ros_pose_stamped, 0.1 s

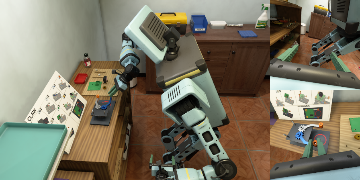R 479 -44 962, 69 24 -68, 32 -95 -1, 16. L 166 287 753, -8 -96 -27, -100 8 1, 110. Base. Camera 260 990 1839, 5 -77 -63, -100 -2 -4
right_pose: {position: {x: 0.4793, y: -0.0445, z: 0.9617}, orientation: {x: -0.905, y: -0.145, z: -0.394, w: 0.067}}
right_gripper: {position: 0.0158}
left_pose: {position: {x: 0.1660, y: 0.2872, z: 0.7527}, orientation: {x: 0.542, y: -0.584, z: 0.405, w: 0.448}}
left_gripper: {position: 0.1100}
base: {forward: 0.0000, left: 0.0000, turn_left: 0.000}

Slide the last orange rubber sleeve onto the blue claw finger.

right_pose: {position: {x: 0.4796, y: -0.0435, z: 0.9617}, orientation: {x: -0.905, y: -0.146, z: -0.394, w: 0.067}}
right_gripper: {position: 0.0076}
left_pose: {position: {x: 0.1657, y: 0.2871, z: 0.7526}, orientation: {x: 0.542, y: -0.584, z: 0.405, w: 0.448}}
